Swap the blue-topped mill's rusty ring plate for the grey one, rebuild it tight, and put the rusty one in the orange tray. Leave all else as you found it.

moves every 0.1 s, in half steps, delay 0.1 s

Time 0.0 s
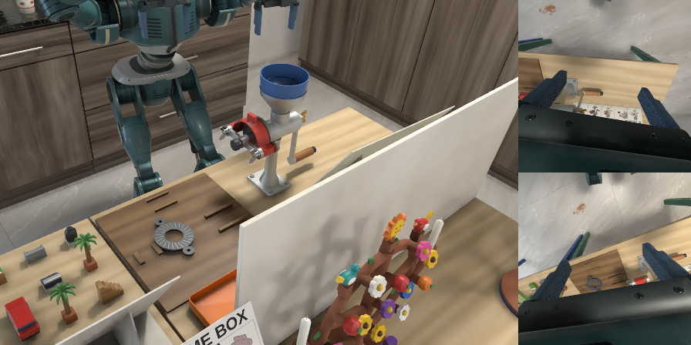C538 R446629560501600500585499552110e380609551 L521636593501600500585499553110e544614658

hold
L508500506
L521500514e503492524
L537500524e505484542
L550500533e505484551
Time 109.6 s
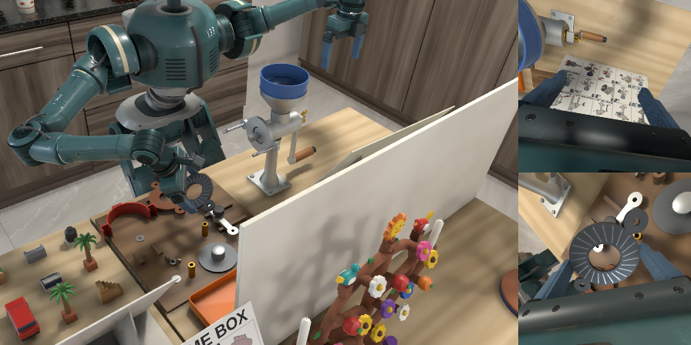C538 R477693474545580539510539408102e382665472 L565636546501600500576499565110e566610616

R550446566556502437500
R547446563554502437500
R549446562552502440500
R553452561544502446500
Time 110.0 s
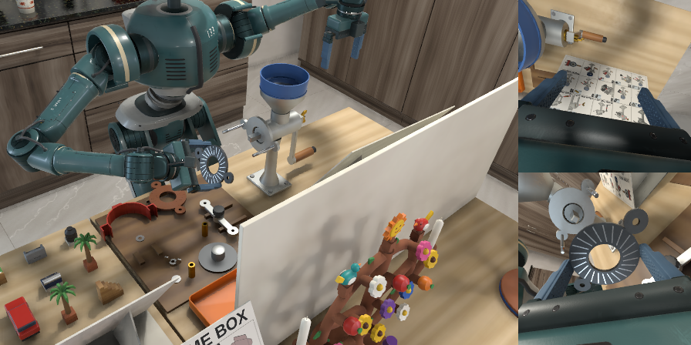C538 R488682488573530561534562429102e376674478 L565636546501600500576499565110e566610616

R551466555532502461500
R543482543517500480500
R529494525
R512498511
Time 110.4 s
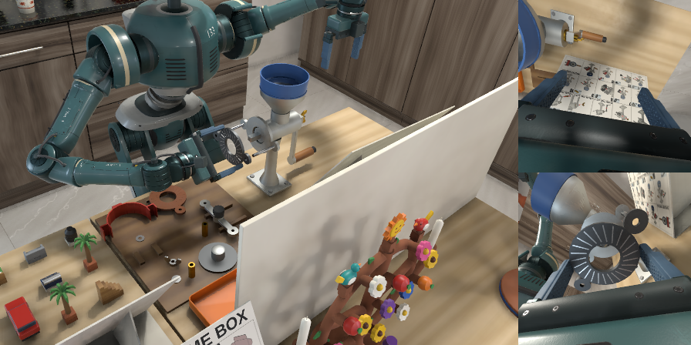C538 R498676498577500564549565441102e382688483 L565636546501600500576499565110e566610616

hold
hold
hold
R503498501
R505496503501500497500
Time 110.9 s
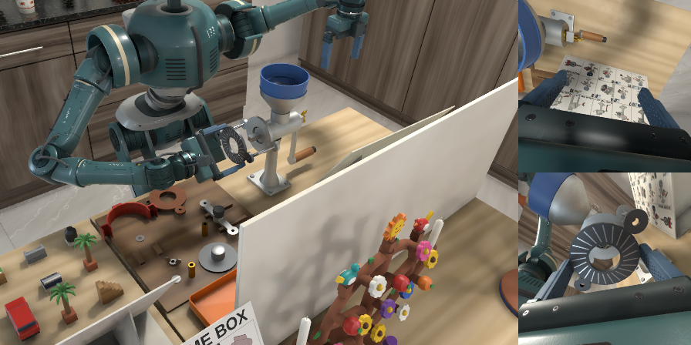C538 R498676499577501564548565441102e384688483 L565636546501600500576499565110e566610616

R508496504
R506496506
R506498506
R506498506
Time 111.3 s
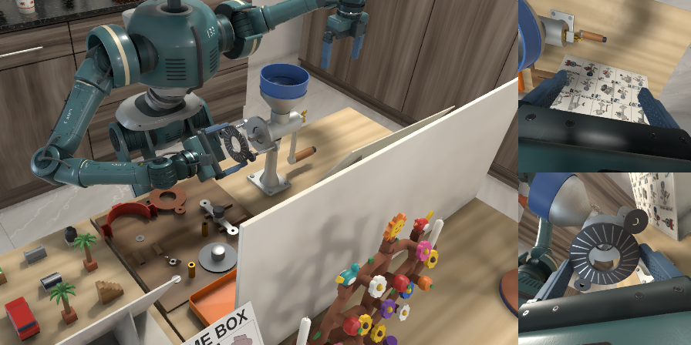C538 R500676500577500564549565442102e385689483 L565636546501600500576499565110e566610616

R506498505
R506498505
R506498505
hold
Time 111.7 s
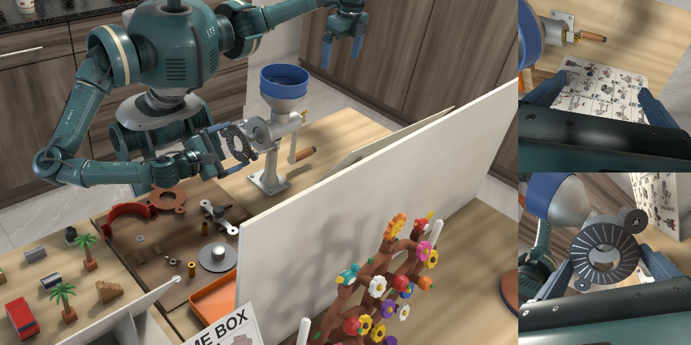C538 R501676501577500564549565441102e386689483 L565636546501600500576499565110e566610616

hold
hold
R512498511
R526498523
R534498529
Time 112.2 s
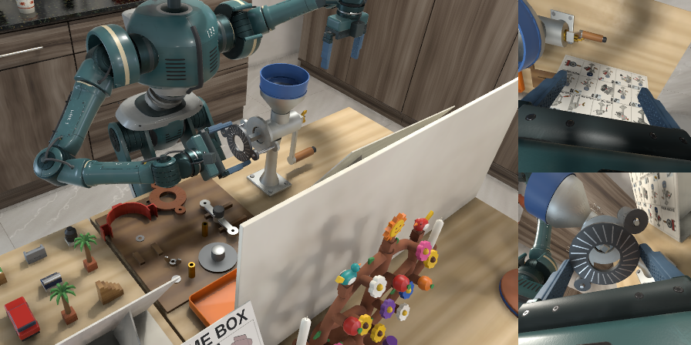C538 R502676502577500564549565441102e387690483 L565636546501600500576499565110e566610616

R537498530
R534498527
R531496526
R522496518
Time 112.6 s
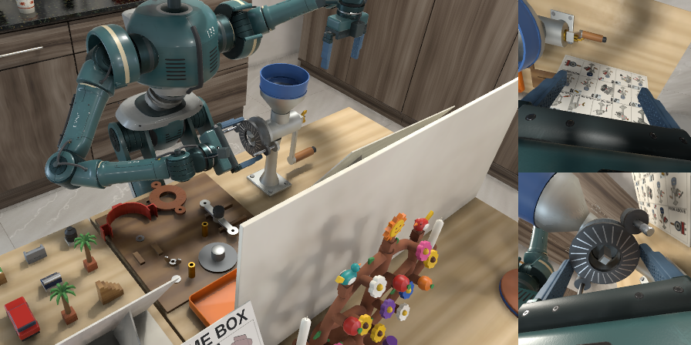C538 R510676509577500564549565442102e394692482 L565636546501600500576499565110e566610616

R514496512
R508498506
hold
hold
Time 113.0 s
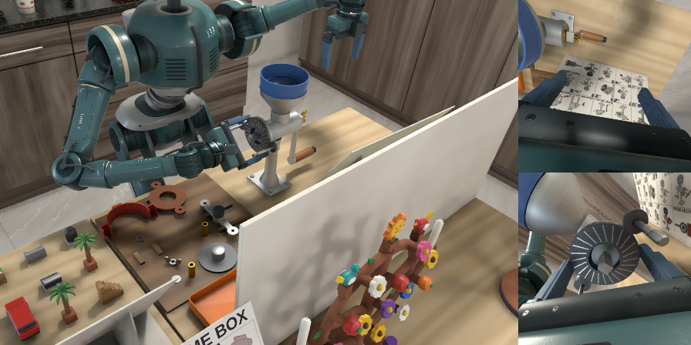C538 R514676512577500564549565442102e398692482 L565636546501600501576499565110e566610616

R500498500500500500500
hold
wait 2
R501500502500500500514
R501500502500500500507
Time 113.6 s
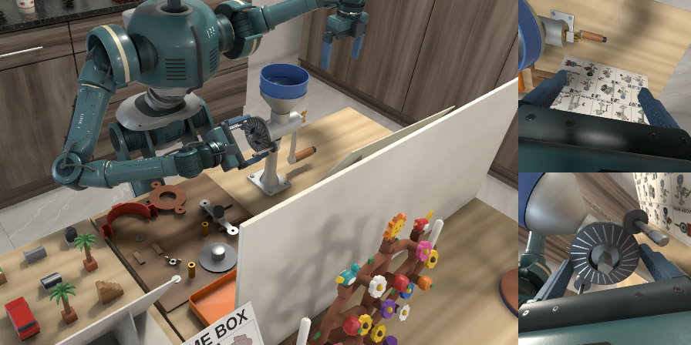C538 R514676512577501564549565442102e398692481 L565636546501600500576499565110e566610616

hold
hold
hold
R499502496
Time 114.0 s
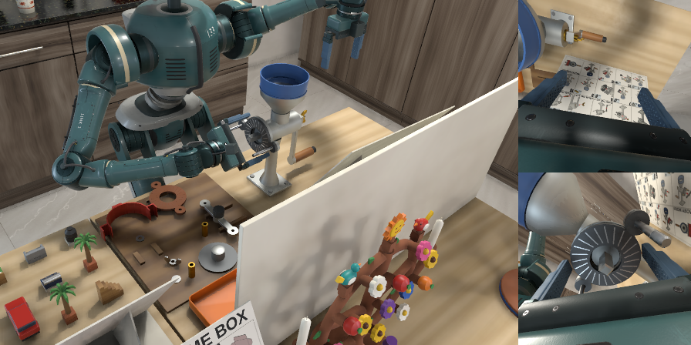C538 R514675512577501564549565442109e398692481 L565636546501600500576499565110e566610616

R496500495499500498500
R491500492
R489500491
R491498492
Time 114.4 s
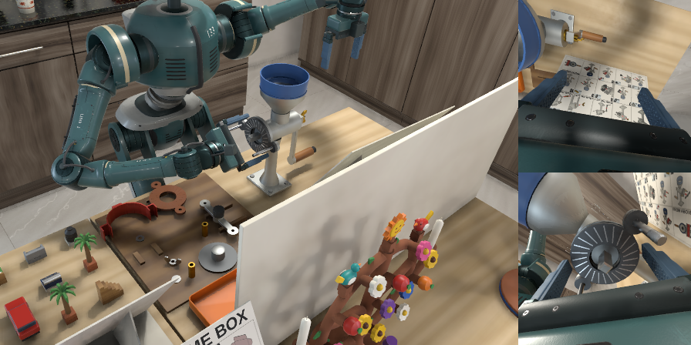C538 R513676511577500564549564441109e397692482 L565636546501600500576499565110e566610616

hold
hold
R483502486500500500492
R466502471
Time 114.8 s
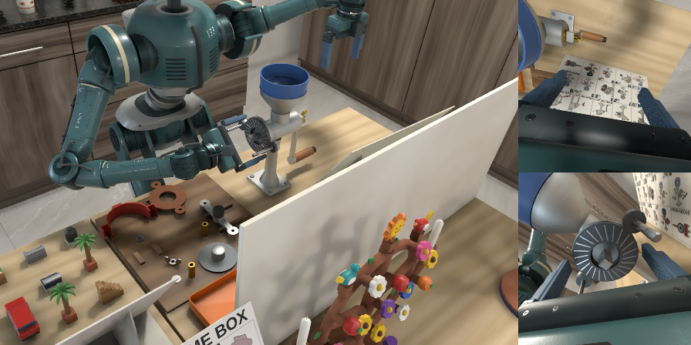C538 R512675510577500564549564441109e396692482 L565636546501600500576499565110e566610616

R447500458
R437502446501500502492
R436506436497504509500
R444514427494508521492
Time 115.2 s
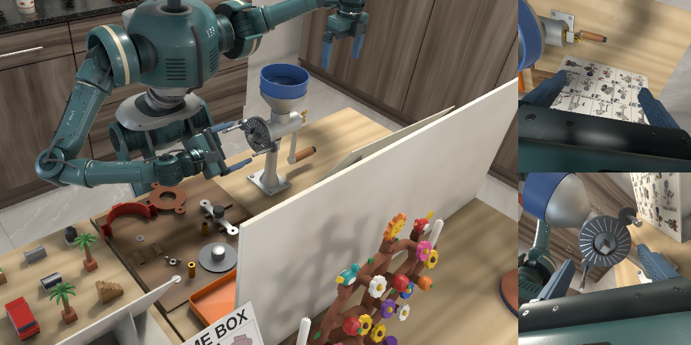C538 R501676501577500564549565441093e386689483 L565636546501600500576499565110e566610616

R469526422489516539500
R494538420484524557492
R505544421483530566500
R506544419482532569492
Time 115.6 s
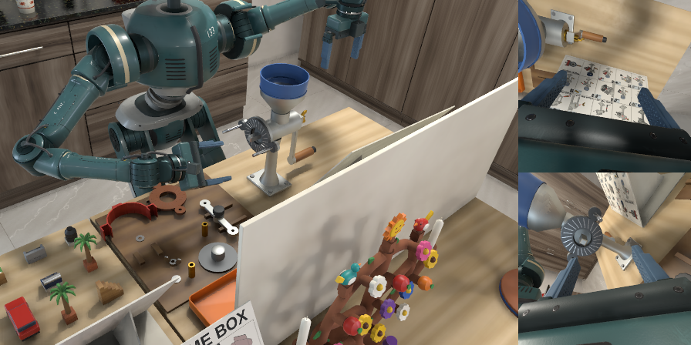C538 R494681484580527554522570432077e378676478 L565636546501600500576499565110e566610616

R504542419481530567500
R502540420481530567492
R500540420482532569500
R496538421482530569492
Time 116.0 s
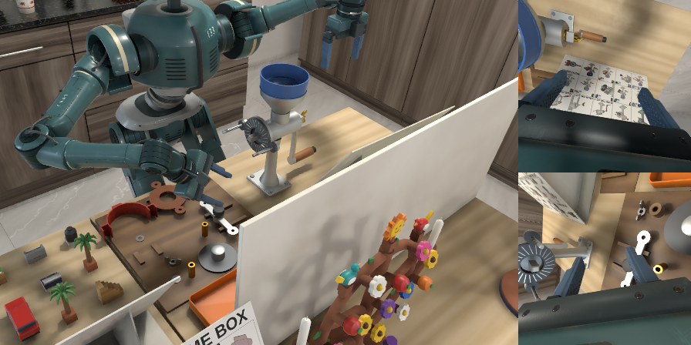C538 R494690467564571530472558424061e388665470 L565636546501600500576499565110e566610616

R495538422482530569500
R495538424481530567492
R496548434483526560500
R496558447486520550500
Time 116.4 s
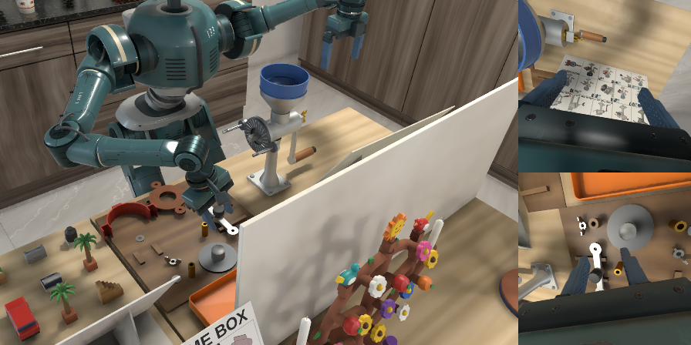C538 R493699450524597508433523429045e408658465 L565636546501600500576499565110e566610616

R497556471492512530500
R500546492497504511500
R499530503
hold
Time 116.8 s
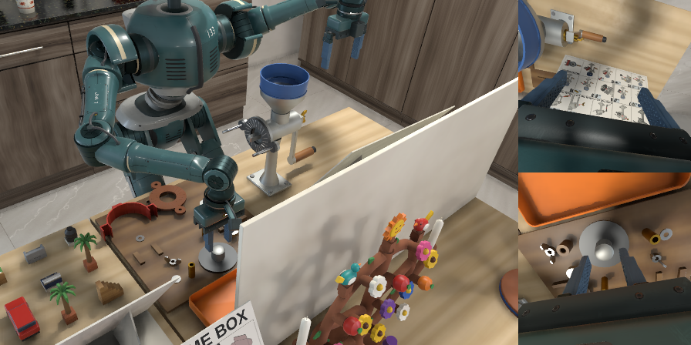C538 R493710442500600500423500436045e421658466 L565636546501600500576499565110e566610616

hold
R500500500500500500500
R500504500
R502518499
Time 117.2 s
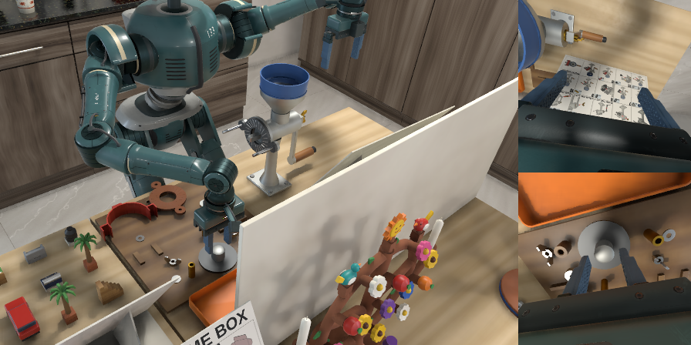C538 R493711442500600500423500436045e421659466 L565636546501600500576499565110e566610616

R503532501
R501538502
R498534501
R500520500
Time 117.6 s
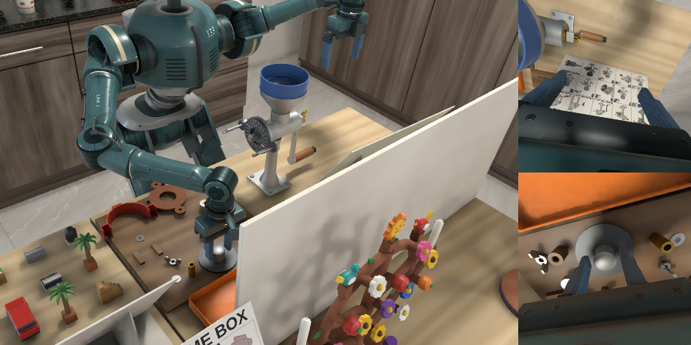C538 R493717442500600500423500436045e422661467 L565636546501600500576499565110e566610616

hold
hold
hold
R500500500500500500460
R500500500500500500460
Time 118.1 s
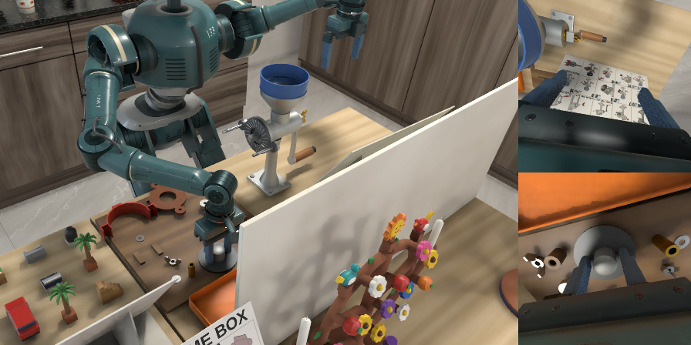C538 R493719442500600500423500436045e422662467 L565636546501600500576499565110e566610616

R500500500500500500460
R500500500500500500466
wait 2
R500488500
R500466500
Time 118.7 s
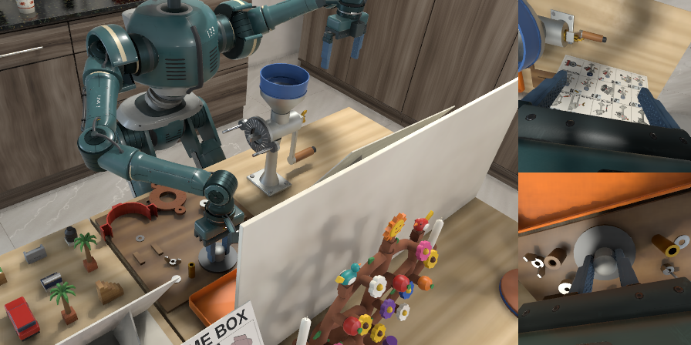C538 R493719442500600500423500436033e422662467 L565636546501600500576499565110e566610616

R501432504501500497500
R502402512506500492500
R504402532518500478500
R506426565535500458500
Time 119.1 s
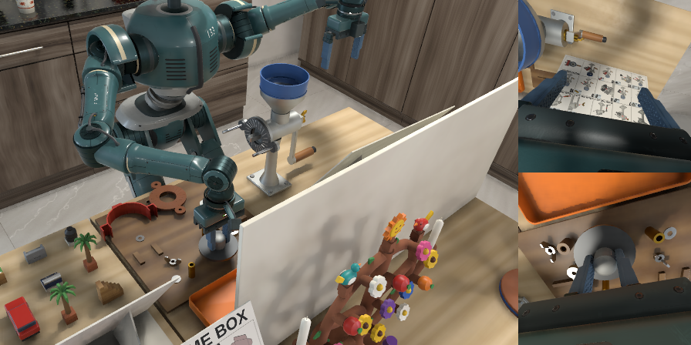C538 R493706443503600502423503436033e420657466 L565636546501600501576499565110e566610616

R506448586546500446500
R506456594550500440500
R505458597550500440500
R505458595551500442500
